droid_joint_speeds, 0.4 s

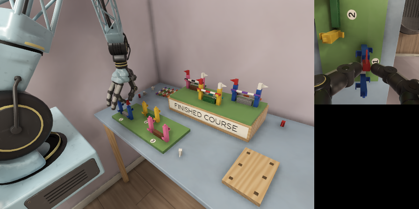R joints -9 31 26 123 -18 35 -132, 499 278 155, -8 1 -100, -100 1 8, 14, tips 0 -20 175, 30 102 174, 0 17 177, -30 95 176. Torso joints 500. Base. Camera 114 -432 544, 56 66 -50, 72 -69 -12

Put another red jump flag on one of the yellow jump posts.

[-0.16, 0.16, -0.07, -0.44, 0.07, 0.24, 0.12, 0.87, 0.000, -0.008, 0.003, 0.000, 0.039, -0.026, 0.000, 0.009, 0.003, 0.000, 0.056, -0.032, -0.001, 0.000, 0.000, 0.000]
